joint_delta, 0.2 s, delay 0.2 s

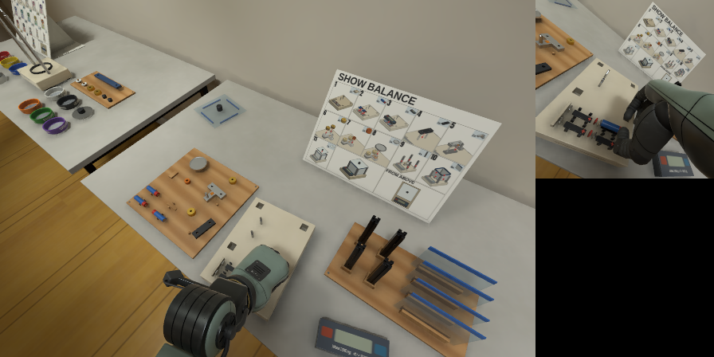R joints -37 -13 120 -13 -72 21, 418 219 73, 0 0 -100, 96 28 0, 8, tips 22 37 129, 24 75 131, 8 52 89, -13 48 79. Torso joints 680. Base. Camera 347 68 661, 34 50 -79, 80 -60 -3

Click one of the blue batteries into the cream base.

R504499496519511468493t500503500i500492500m500500500r500500499
